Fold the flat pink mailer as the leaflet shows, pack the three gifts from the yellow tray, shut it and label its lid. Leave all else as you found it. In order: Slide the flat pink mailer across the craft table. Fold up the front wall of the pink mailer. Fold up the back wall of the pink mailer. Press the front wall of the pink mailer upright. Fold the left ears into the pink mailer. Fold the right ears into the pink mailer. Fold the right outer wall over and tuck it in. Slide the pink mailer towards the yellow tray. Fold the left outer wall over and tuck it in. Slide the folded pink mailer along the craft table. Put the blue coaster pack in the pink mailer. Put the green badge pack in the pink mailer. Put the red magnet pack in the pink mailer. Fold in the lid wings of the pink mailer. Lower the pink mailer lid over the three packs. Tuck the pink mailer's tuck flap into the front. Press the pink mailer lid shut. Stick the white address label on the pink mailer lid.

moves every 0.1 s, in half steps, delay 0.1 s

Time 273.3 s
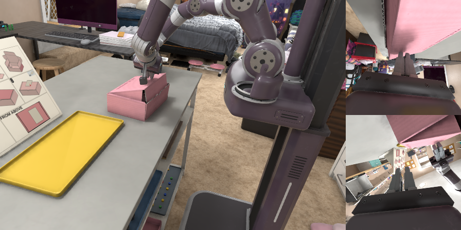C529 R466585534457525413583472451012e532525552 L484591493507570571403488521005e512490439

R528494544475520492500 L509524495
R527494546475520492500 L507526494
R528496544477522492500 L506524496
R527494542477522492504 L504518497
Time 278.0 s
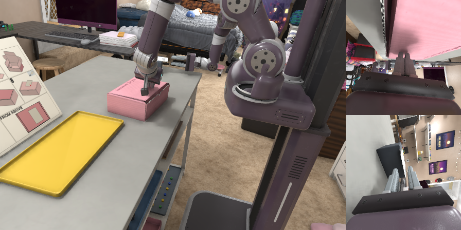C529 R505605604400500505500400500020e570540580 L485600492507569572403488521005e507496440

R474496499 L437470479
R483498499 L419486479
R486498498 L411492482
R489498499500500500503 L417492483
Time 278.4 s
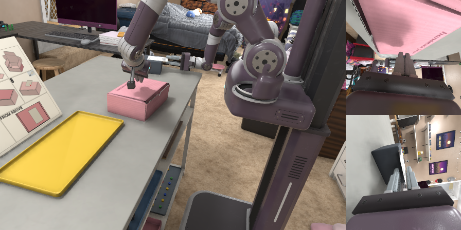C529 R498605605400500505500400500020e565541579 L472593488507570571403488521005e505496436

R496498498 L452494488
R501498498500500500495 L486496496
hold
hold
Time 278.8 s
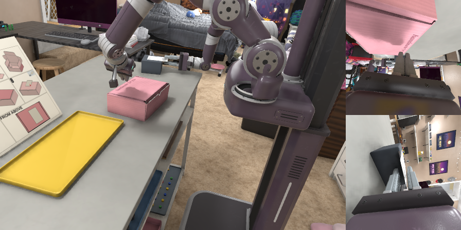C529 R496605605400500505500400500021e564541578 L460593486507570571403488521005e500500434

hold
hold
hold
R502496496
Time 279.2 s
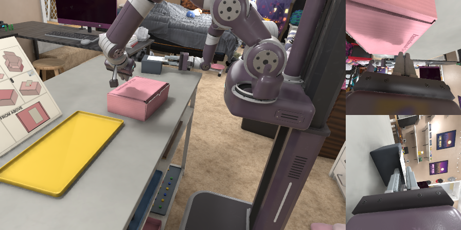C529 R496605605400500505500400500018e564541578 L460593486507570571403488521005e500500434

R504496497
R504498497
hold
hold
hold
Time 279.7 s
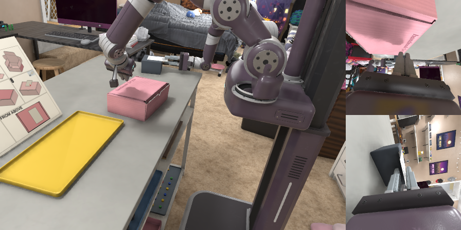C529 R497605605400500505500400500018e564541579 L460593486507570571403488521005e500500434

R501498498500500500494
hold
hold
R502496496502500501497
hold
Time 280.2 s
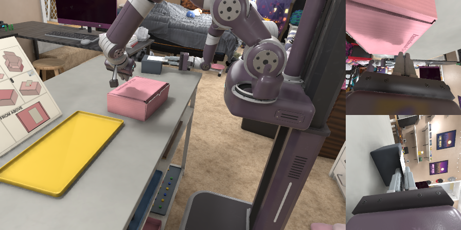C529 R497605605400500505500400500012e564541579 L460593486507570571403488521005e500500434

R501498498500500500500 L502498496
R501498498500500500497
hold
hold
